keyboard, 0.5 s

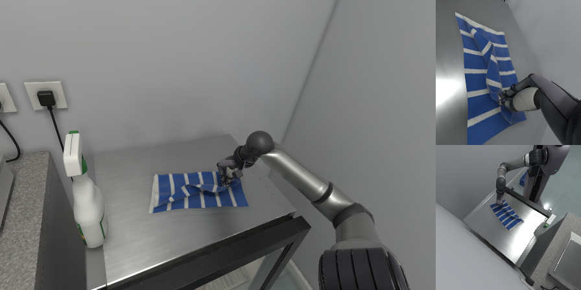R 101 509 501, 13 98 -12, -71 18 68, 0, tips 13 35 105, 19 43 106, 3 39 106, -11 38 102. Camera 1433, 9 58 81, 99 -15 0

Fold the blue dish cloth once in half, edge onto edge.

> d4 f13 s2 q1
